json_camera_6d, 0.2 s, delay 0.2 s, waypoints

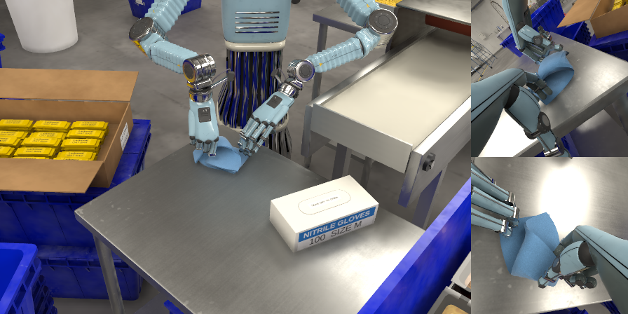R -82 -46 1424, -15 20 97, 16 97 -18, 1, tips 17 71 128, 16 108 127, 7 68 82, -9 63 72, -20 60 63. L 72 -54 1479, 0 74 67, 71 -47 52, 108, tips 16 -23 126, 25 -155 127, 6 -155 127, -11 -156 122, -28 -156 103. Camera 881, 0 -79 -61
{"right": {"position": [-0.082, -0.046, 1.424], "rotation": [0.977, -0.127, 0.174, 0.159, 0.971, -0.181], "gripper": 0.001, "thumb": [0.017, 0.071, 0.128], "index": [0.016, 0.108, 0.127], "middle": [0.007, 0.068, 0.082], "ring": [-0.009, 0.063, 0.072], "little": [-0.020, 0.060, 0.063]}, "left": {"position": [0.072, -0.054, 1.479], "rotation": [-0.705, -0.473, 0.529, 0.709, -0.471, 0.524], "gripper": 0.108, "thumb": [0.016, -0.023, 0.126], "index": [0.025, -0.155, 0.127], "middle": [0.006, -0.155, 0.127], "ring": [-0.011, -0.156, 0.122], "little": [-0.028, -0.156, 0.103]}}

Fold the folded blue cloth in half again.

{"right": {"position": [-0.080, -0.041, 1.417], "rotation": [0.974, -0.133, 0.184, 0.166, 0.971, -0.174], "gripper": 0.000, "thumb": [0.016, 0.074, 0.126], "index": [0.016, 0.101, 0.127], "middle": [0.007, 0.069, 0.082], "ring": [-0.009, 0.063, 0.071], "little": [-0.020, 0.060, 0.063]}, "left": {"position": [0.073, -0.052, 1.481], "rotation": [-0.709, -0.462, 0.533, 0.705, -0.486, 0.517], "gripper": 0.108, "thumb": [0.016, -0.023, 0.126], "index": [0.025, -0.155, 0.127], "middle": [0.006, -0.154, 0.127], "ring": [-0.011, -0.156, 0.122], "little": [-0.028, -0.156, 0.103]}}
